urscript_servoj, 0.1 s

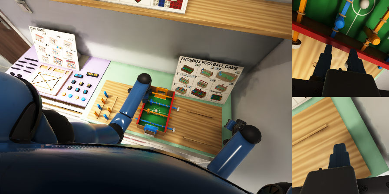R joints 28 -11 121 5 -80 -10, 429 -383 196, 47 -16 -87, -31 -95 1, 0. L joints -10 10 90 0 -100 -66, 492 142 126, 0 0 -100, -97 -25 0, 32. Torso joints 816. Base. Camera 93 17 923, 46 13 -88, 28 -96 0
servoj([0.4952, -0.1966, 2.1134, 0.0862, -1.4019, -0.1754]) # right
rq_move(255) # right
servoj([-0.1777, 0.1743, 1.5749, -0.0041, -1.7485, -1.1434]) # left
rq_move(168) # left
set_torso([0.816])
set_base([0.000, 0.000, 0.0000])

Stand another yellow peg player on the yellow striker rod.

servoj([-0.0503, 0.0788, 1.6924, -0.0054, -1.7719, -0.9642]) # left
set_base([0.000, 0.000, 0.0001])
